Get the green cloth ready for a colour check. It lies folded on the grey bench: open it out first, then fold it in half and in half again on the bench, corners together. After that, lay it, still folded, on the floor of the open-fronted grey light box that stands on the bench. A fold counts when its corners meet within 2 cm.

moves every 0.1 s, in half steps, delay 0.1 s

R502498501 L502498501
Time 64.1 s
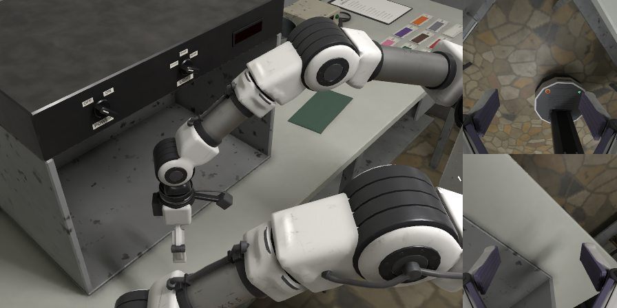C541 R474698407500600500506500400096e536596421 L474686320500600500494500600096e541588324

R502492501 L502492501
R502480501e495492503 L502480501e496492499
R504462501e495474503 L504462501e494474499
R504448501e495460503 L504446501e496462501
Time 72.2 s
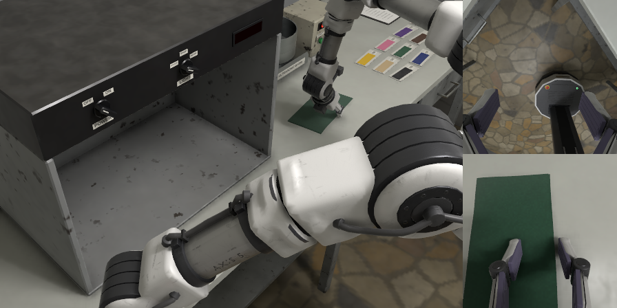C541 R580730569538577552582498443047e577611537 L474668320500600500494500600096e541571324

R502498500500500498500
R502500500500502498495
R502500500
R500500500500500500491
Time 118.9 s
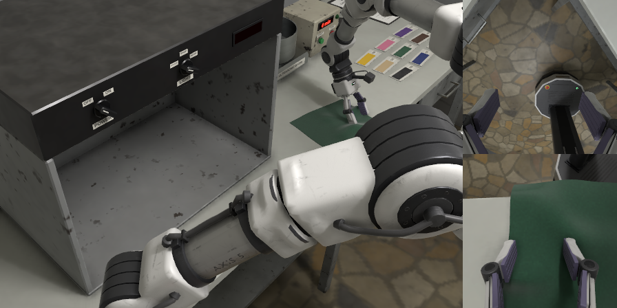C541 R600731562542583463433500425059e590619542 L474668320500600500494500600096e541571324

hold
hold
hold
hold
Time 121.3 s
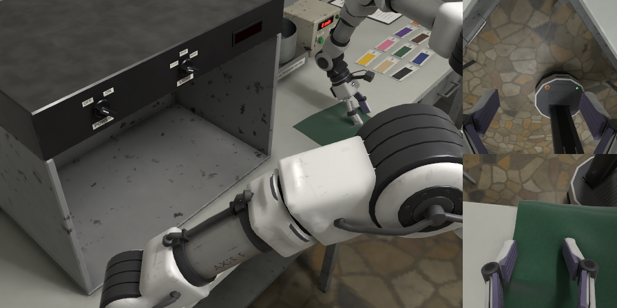C541 R602729559555578470447504415059e590617542 L474668321500600500494500600096e541571324

R516478480504480466500
R517478484507478470500
R516478488510478471500
R514480491513476475500
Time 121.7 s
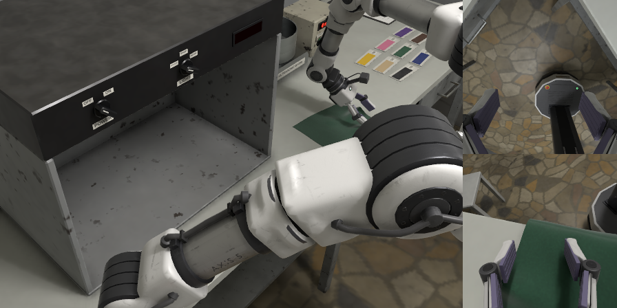C541 R605725555574564481462517409062e580618538 L473668321500600500494500600096e541571324

R509482496515472476503
R508484498516470480500
R506486499516470482500
R506490499517470484500
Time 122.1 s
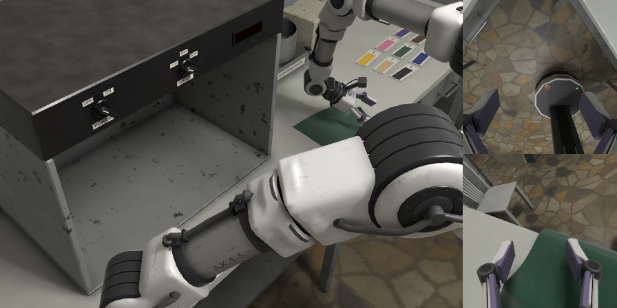C541 R607722555587550505487533406065e572618534 L474668321500600500494500600096e541571324

R508492500517470486503
R508494500518468488500
R510494500516466490500
R510496500515466492500
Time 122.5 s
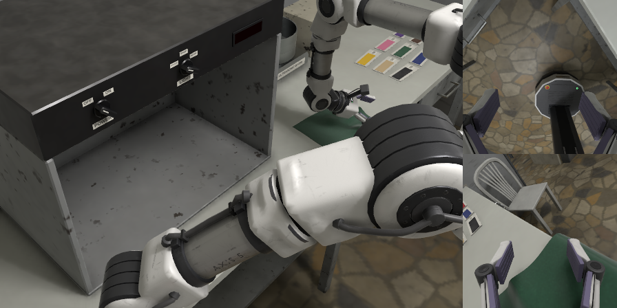C541 R608721555587539530511544411068e565621529 L474668321500600500494500600096e541571324

R514498497515464492503
R516500496513464495500
R518500496512464497500
R519500495510464498500
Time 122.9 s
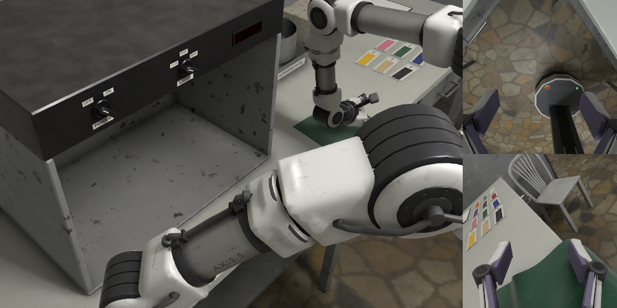C541 R611721555579531552532551420071e560625525 L474668321500600500494500600096e541571324

R523500495508462500504
R527500492507462503500
R528502489505462503500
R528502487503462505500
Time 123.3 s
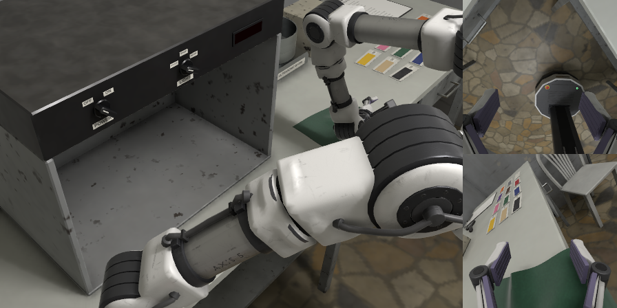C541 R615721554560527575554556437075e557632521 L474668321500600500494500600096e541571324

R525502482500462510503
R517502476497466515500
R512502471496466517500
R502504465494468520500
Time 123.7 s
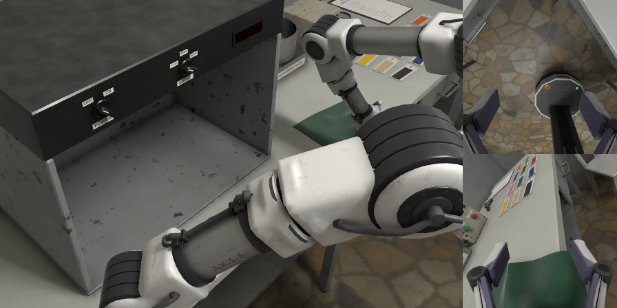C541 R619722550536531588564560452078e557640517 L474668321500600500494500600096e541571324

R494508458491472523500
R487508454487476524500
R484508450485476526500
R483508446482480529500
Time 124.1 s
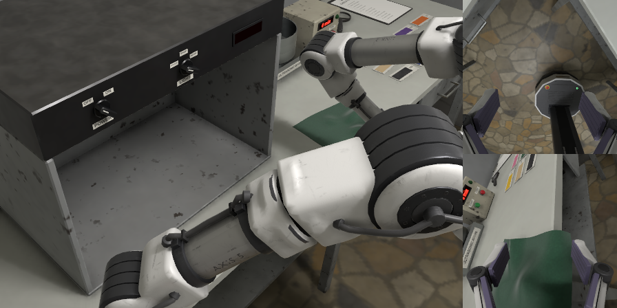C541 R618724543516540590563567460078e556648512 L474668321500600500494500600096e541571324

R483508444482482529500
R482508451482486527500
R482512459483490523500
R479528482489494515500
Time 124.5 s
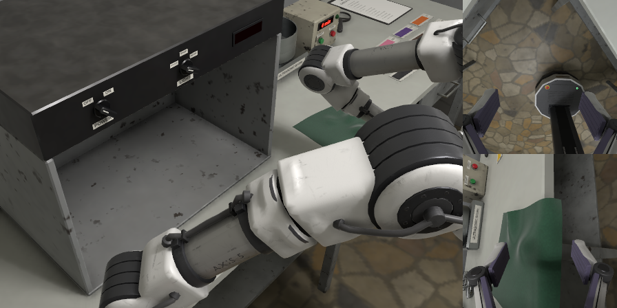C541 R613726531493554584553574457078e555655506 L474668321500600500494500600096e541571324

R476544503
R476546514
R479536515
R488520509
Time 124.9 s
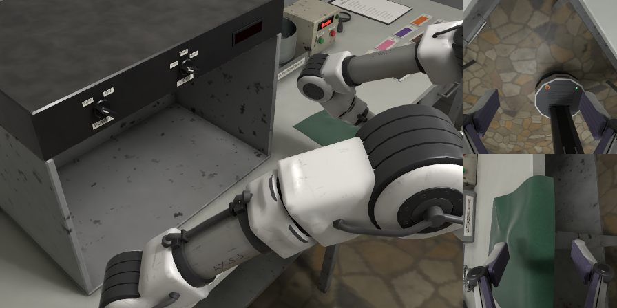C541 R609734531489555583550575457078e554658502 L474668321500600500494500600096e541571324

R497506503
hold
hold
hold
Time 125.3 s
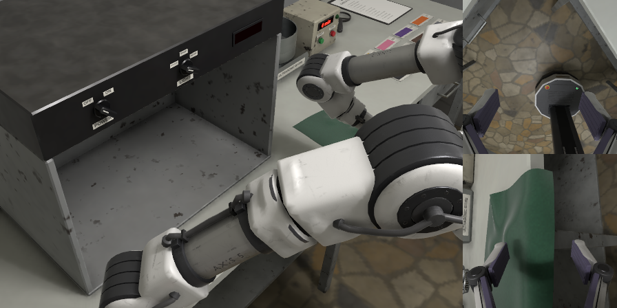C541 R607736532489556582550575456078e554658501 L474668321500600500494500600096e541571324

hold
R500500500
R500502500
R502500500
hold
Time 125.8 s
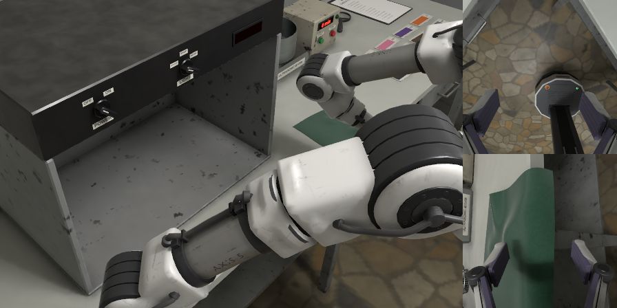C541 R607736533489556582550575456078e554658501 L474668321500600500494500600096e541571324

hold
R500502502498500500508
R496506507498500500512
R489510515
R482510519
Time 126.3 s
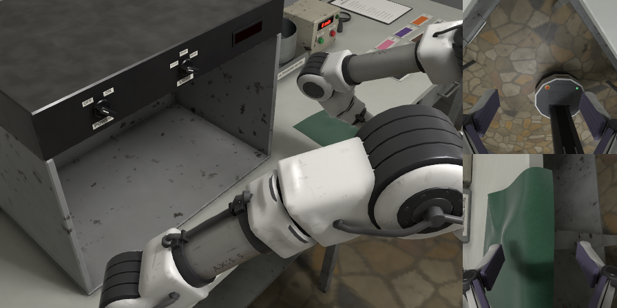C541 R607737533489556582550574456088e554657502 L474668321500600500494500600096e541571324

R480504519
R480498519500502500492
R486490511
R494484501500500500476
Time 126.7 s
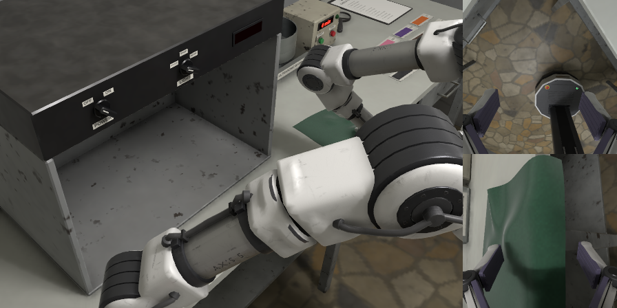C541 R602739538490556582550574455090e554654506 L474668321500600500494500600096e541571324

R506480488
R514480480500500500481
R519482477
R518484479500500502483
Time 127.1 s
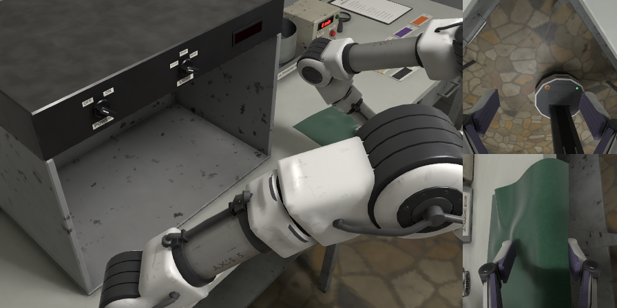C541 R603735536490557582550574455055e554651508 L474668321500600500494500600096e541571324

R516484482
R515484484500500500483
R513486487
R510488489502500500484
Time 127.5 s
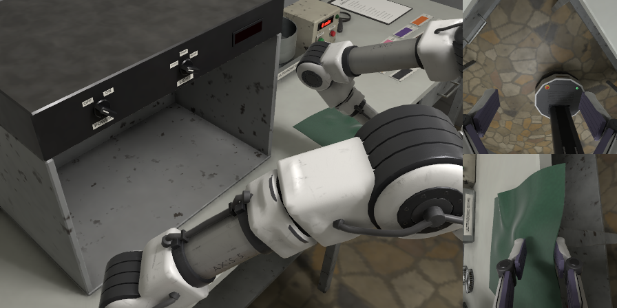C541 R605733533490557582550574455035e554653506 L474668321500600500494500600096e541571324

R507490494
R501494498500500500493
R500498500
R500500500500500500495
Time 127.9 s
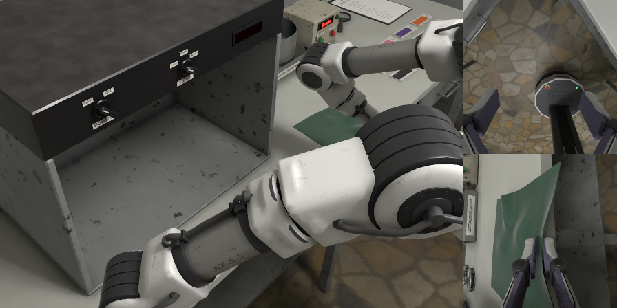C541 R607731532490556582550574455008e553653506 L474668321500600500494500600096e541571324

hold
R501500498
hold
R502500500
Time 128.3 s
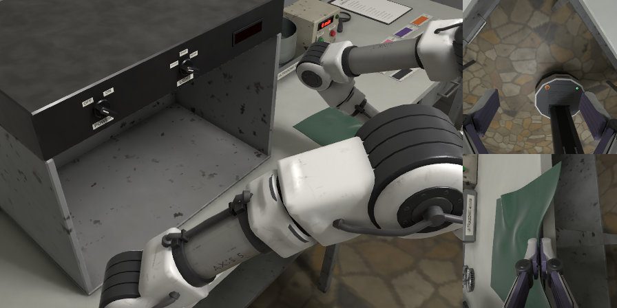C541 R606731532490557582550574455002e553653506 L474668321500600500494500600096e541571324

hold
hold
hold
R510490489491500498500
R514480482482504494500
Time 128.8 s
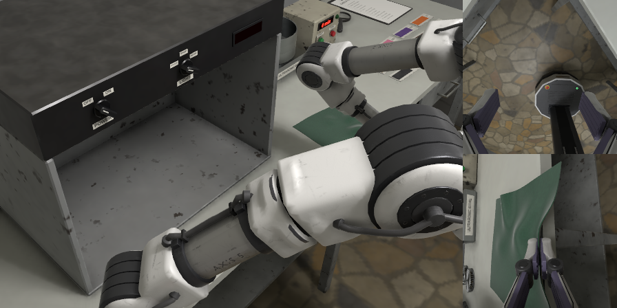C541 R606731532490557582550574455002e553653506 L474668321500600500494500600096e541571324

R513474485478508487500
R504472493480512476500
R496466501481510470500
R489462507482508465500
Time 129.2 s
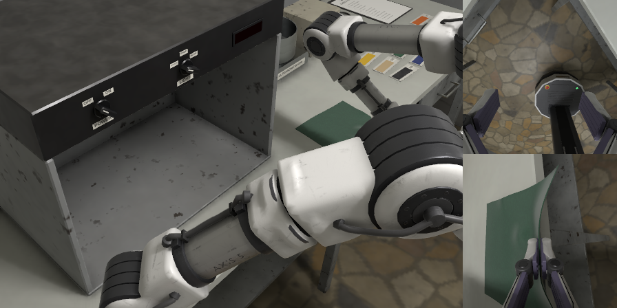C541 R608726530503568573556560442002e558639519 L474668321500600500494500600096e541571324

R486466511484504465500
R483468514488502464500
R479472517490500465500
R476474520489500463500
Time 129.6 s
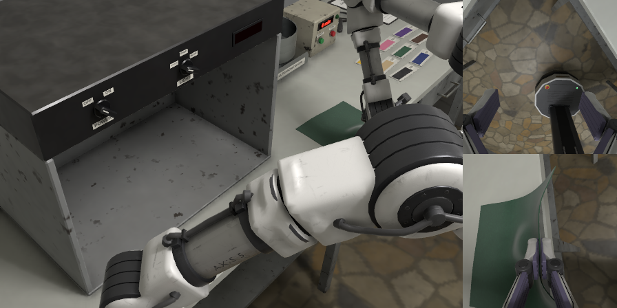C541 R604719532523573564566537434002e580616539 L474668321500600500494500600096e541571324

R474478522489502463500
R477480524488504464500
R477482524484506465500
R477484524478508468500
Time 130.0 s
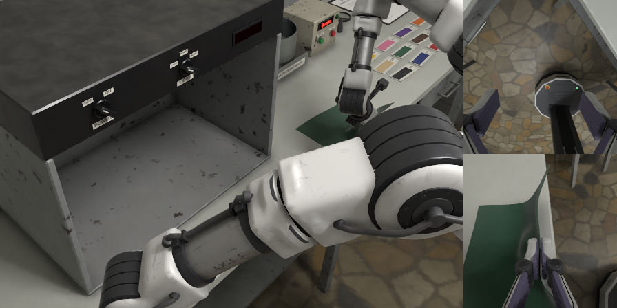C541 R599715537543570557571512430002e592611543 L474668321500600500494500600096e541571324

R475486526475508473500
R477486526474508475500
R481488523475506481500
R484490518481504488500
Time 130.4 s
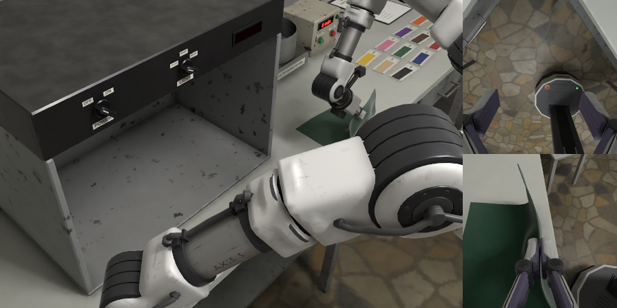C541 R593713542560569541566486427002e593608543 L474668321500600500494500600096e541571324

R492494510490502494500
hold
R504496499500500500500
hold
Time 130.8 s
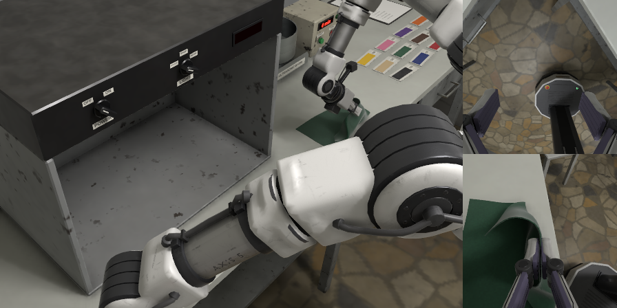C541 R591713544563569535565478427002e592607543 L474668321500600500494500600096e541571324

hold
hold
hold
hold
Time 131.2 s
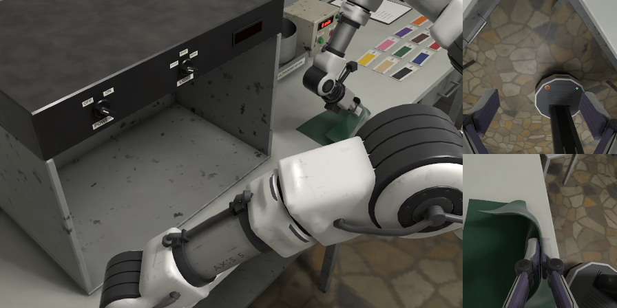C541 R591713544563569535565478427002e592607543 L474668321500600500494500600096e541571324

hold
hold
hold
hold
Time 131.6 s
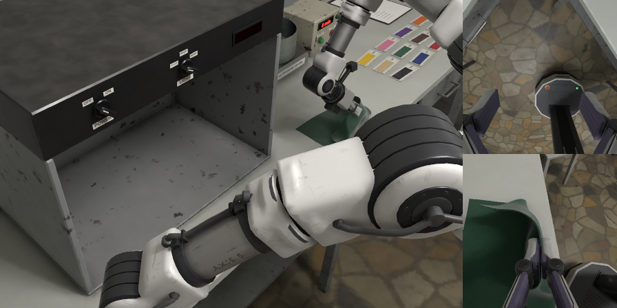C541 R591713544563569535565478427002e592607543 L474668321500600500494500600096e541571324

hold
hold
hold
hold
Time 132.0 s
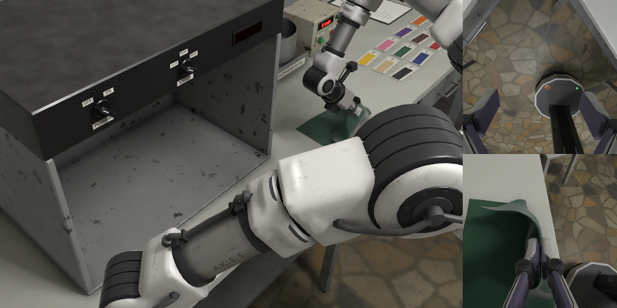C541 R591713544563569535565478427002e592607543 L474668321500600500494500600096e541571324

hold
hold
hold
hold
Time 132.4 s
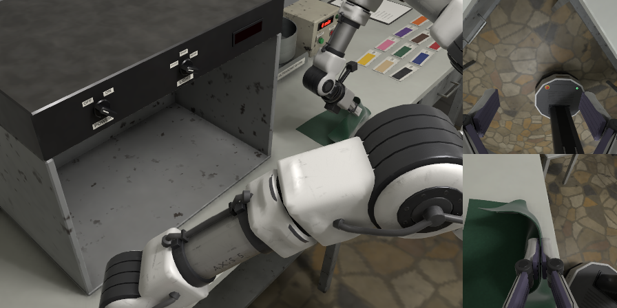C541 R591713544563569535565478427002e592607543 L474668321500600500494500600096e541571324

hold
hold
hold
hold
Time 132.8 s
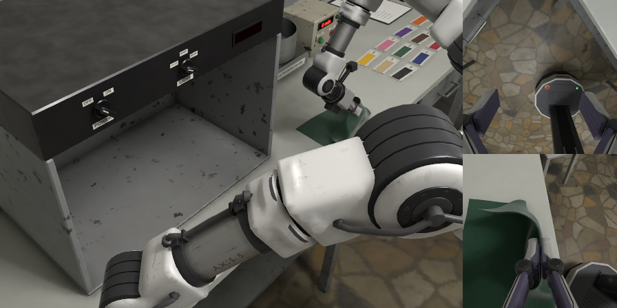C541 R591713544563569535565478427002e592607543 L474668321500600500494500600096e541571324

hold
hold
hold
hold
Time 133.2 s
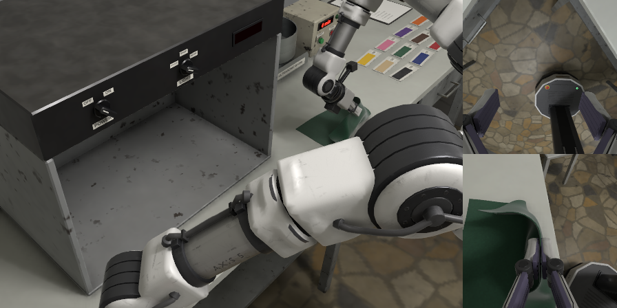C541 R591713544563569535565478427002e592607543 L474668321500600500494500600096e541571324

hold
hold
hold
hold
hold
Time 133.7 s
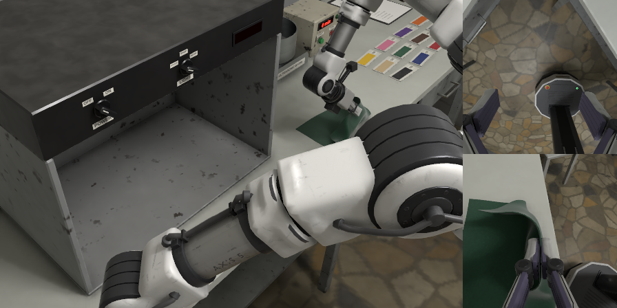C541 R591713544563569535565478427002e592607543 L474668321500600500494500600096e541571324

hold
hold
R494500510489498496500
R484504520478496493500
R475508533470500493500
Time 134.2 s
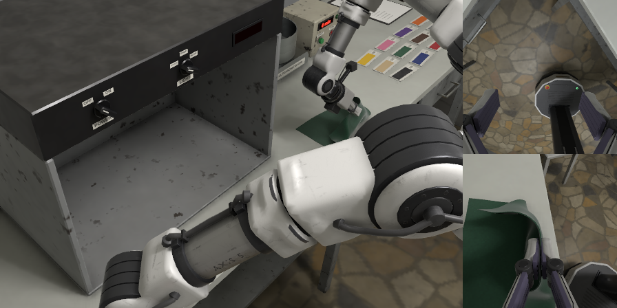C541 R591713545564569534565476428002e592607543 L474668321500600500494500600096e541571324

R468512538466506494500
R462520548469510497500
R457526553474512502500
R457532553481508505500
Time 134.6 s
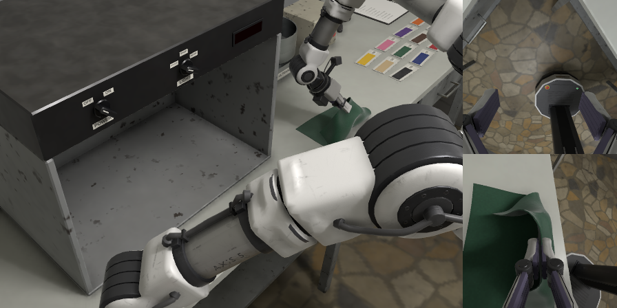C541 R584716553568572515561456433002e579606538 L474668321500600500494500600096e541571324

R460538550485506506500
R468538540490502502500
R476534528492500500500
R489520513496498499500
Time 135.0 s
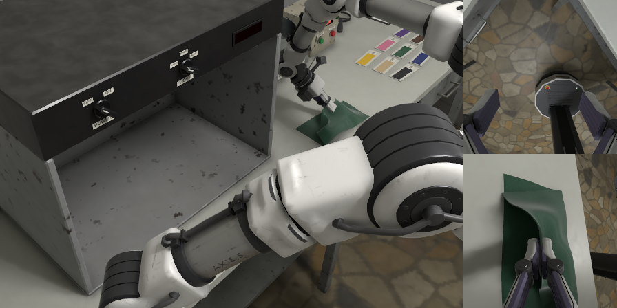C541 R576724564568573503558449436002e565617530 L474668321500600500494500600096e541571324

R499506502
hold
hold
hold
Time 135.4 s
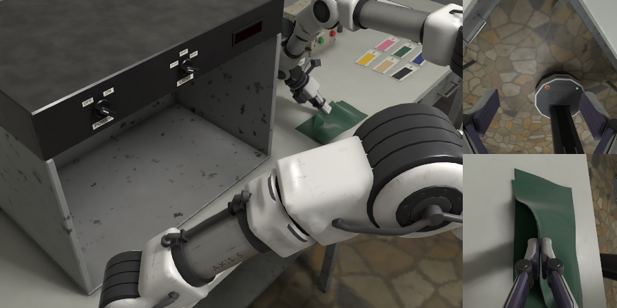C541 R574728566568573502558448438002e562622527 L474668321500600500494500600096e541571324

R501496498
hold
R501494498
hold
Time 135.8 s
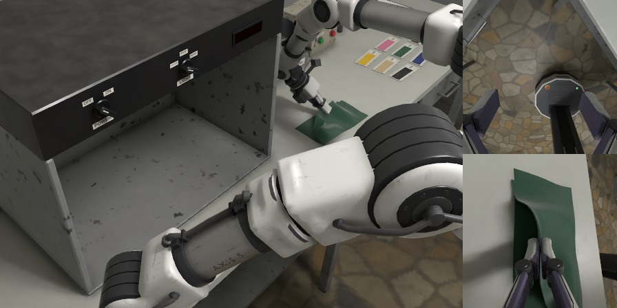C541 R574727566568573502558448437002e562622527 L474668321500600500494500600096e541571324

hold
hold
R503494497496506509500
R503492497494514520500
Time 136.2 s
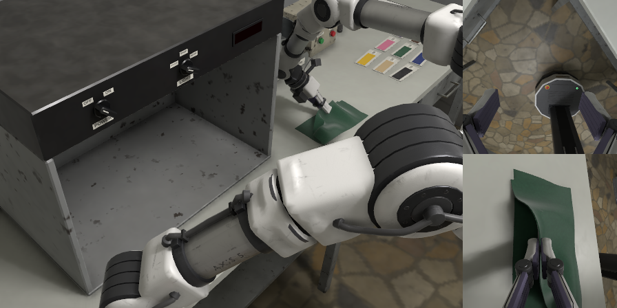C541 R574727566568573502558448437002e562622527 L474668321500600500494500600096e541571324

R509486496489518525500
R513482495488520527500
R515482494486520528500
R515482494484520526500
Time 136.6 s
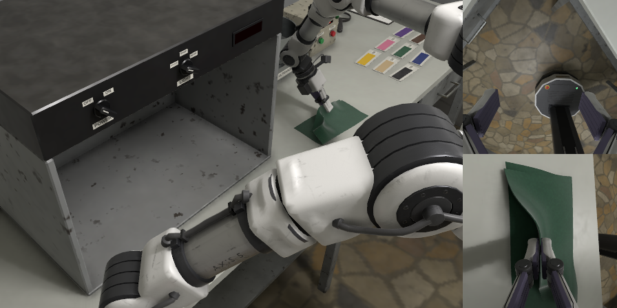C541 R575725565553584488559454433002e572615534 L474668321500600500494500600096e541571324

R513484493485518524500
R510488491488514519500
R508492492493508512500
hold
